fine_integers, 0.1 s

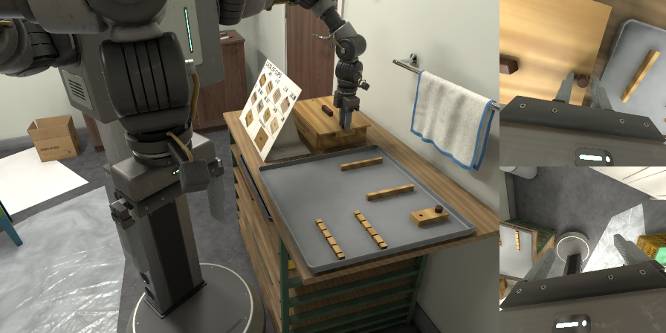R 543 -275 406, 0 0 -100, 0 -100 0, 110. L 217 671 101, 0 0 -100, 85 -52 0, 33. Base. Camera 863 -448 718, -62 58 -53, 71 70 -7
54349,-27520,40564,31411,-2,-9,11000,21730,67117,10128,27368,15372,-66,3311,0,0,0

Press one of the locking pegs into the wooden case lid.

54352,-27550,40533,31414,-2,-8,11000,21719,67089,10134,27377,15375,-45,3325,0,11,-1
